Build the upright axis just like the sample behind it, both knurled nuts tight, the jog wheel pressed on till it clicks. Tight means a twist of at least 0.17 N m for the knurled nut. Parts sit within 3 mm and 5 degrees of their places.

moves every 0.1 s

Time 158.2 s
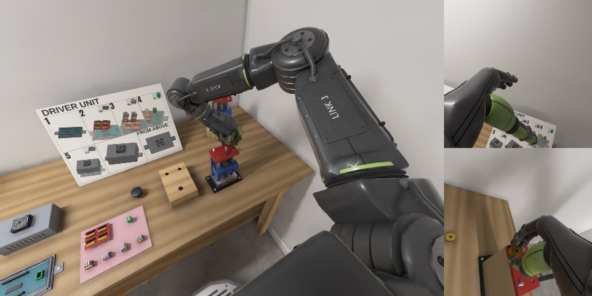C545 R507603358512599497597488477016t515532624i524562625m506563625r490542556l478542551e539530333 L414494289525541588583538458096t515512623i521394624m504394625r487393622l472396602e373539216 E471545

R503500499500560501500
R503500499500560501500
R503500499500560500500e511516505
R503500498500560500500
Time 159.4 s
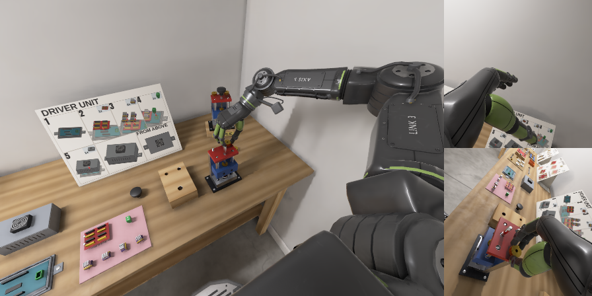C545 R507602358490599497404489474016t514532624i524562625m506563625r490542556l478542551e588540325 L414494289526541588583538458096t515512623i521394624m504394625r487393622l472396602e372539216 E471545

R500500498501542501500t500499500i500501500m500501500r500499500
R500500499501535501500t500497500i500503500m500503500r500499500
R500498499501508501500t501495500i500505500m500505500e508507495
R500494499500477501500t502494501i500505500m500505500r500499502l500499501e493516509
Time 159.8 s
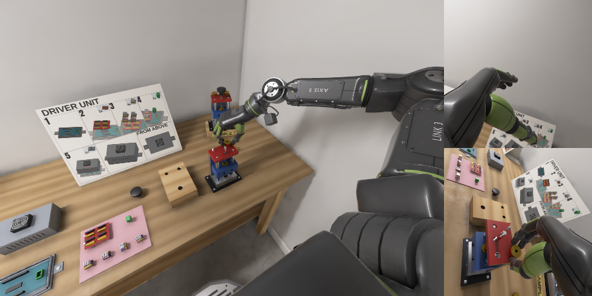C545 R507602358489599500401489501025t514527624i524567625m506568625r490542556l478542551e597540319 L413494289525541588583538458096t515512623i521394624m504394625r487393622l472396602e372539217 E471545

R500493500500459500500m500502500r500499506l501498505
R498491500500450501500t500498500i500501500r500499505l500498504
R498492499500446501500l501499506
R498495499499444500500r500500502
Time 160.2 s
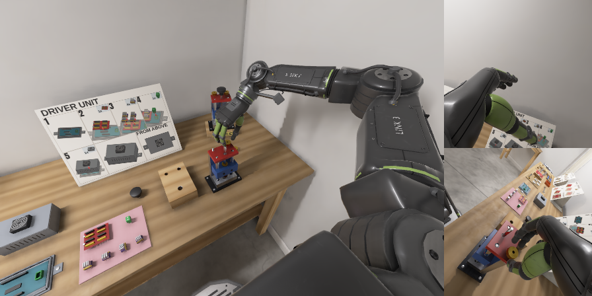C545 R507599358490599493426488434030t515524624i524569625m506569625r490540562l478539557e583543328 L413494289525541588583538458096t515512623i521394624m504394625r487393622l472396602e372539216 E471545

R498497498499444499500r500500502l501500504
R499498498500445499500m501500500r500500502l500500502e435497518
R499499499500446500500r500500502
R499498499500448499500r500500502
